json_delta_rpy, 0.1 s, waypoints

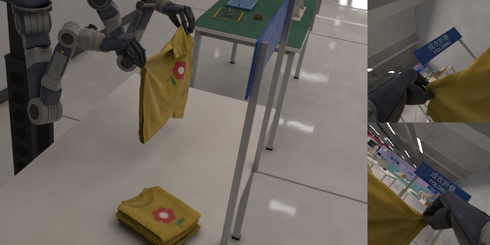R 479 -179 422, 66 23 -72, 67 25 70, 0, tips 13 39 125, 21 50 125, 4 49 126, -12 47 122, -28 49 109. L 481 186 421, 65 -25 -72, -68 25 -69, 0, tips 17 -42 126, 23 -54 127, 3 -46 124, -13 -47 122, -27 -49 109. Base. Camera 1116 -1482 1051, -29 82 -50, 91 39 11

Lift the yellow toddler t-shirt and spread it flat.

{"right": {"position": {"x": 1.0, "y": 0.6, "z": 0.6}, "rotation": {"roll": 0.5, "pitch": 0.1, "yaw": 0.3}, "thumb": {"thumb_x": 5.8, "thumb_y": 34.6, "thumb_z": -17.4}, "index": {"index_x": -2.1, "index_y": -19.5, "index_z": -9.2}, "middle": {"middle_x": 1.1, "middle_y": -10.6, "middle_z": -5.9}, "ring": {"ring_x": 0.1, "ring_y": -0.4, "ring_z": 0.4}, "little": {"little_x": 0.1, "little_y": 0.7, "little_z": 0.0}}, "left": {"position": {"x": -0.1, "y": 0.1, "z": -0.7}, "rotation": {"roll": 0.0, "pitch": 0.3, "yaw": -0.1}, "thumb": {"thumb_x": 2.1, "thumb_y": -34.8, "thumb_z": -17.3}, "index": {"index_x": -3.9, "index_y": 20.6, "index_z": -9.3}, "middle": {"middle_x": 1.9, "middle_y": 6.8, "middle_z": -3.9}, "ring": {"ring_x": 0.1, "ring_y": -0.3, "ring_z": 0.4}, "little": {"little_x": 0.1, "little_y": 0.0, "little_z": 0.0}}, "base": {"forward": 0.6, "left": 0.0, "turn_left": 0.0}}
